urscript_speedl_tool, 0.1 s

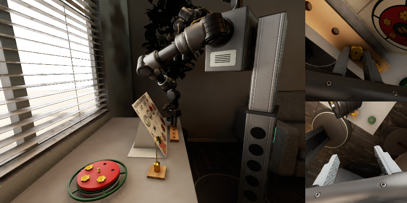R 193 -85 1059, 0 100 0, -61 0 79, 70. L 137 372 963, 0 100 0, -44 0 90, 27. Base. Camera 410, -1 20 98, 100 3 0

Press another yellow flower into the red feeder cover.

speedl(in_tool([0.000, 0.000, 0.000, 0.00, 0.00, 0.00]), a=5) # right
rq_move(93) # right
speedl(in_tool([0.038, 0.008, -0.189, 0.00, 0.00, 0.00]), a=5) # left
rq_move(255) # left
set_base([0.000, 0.000, 0.00])
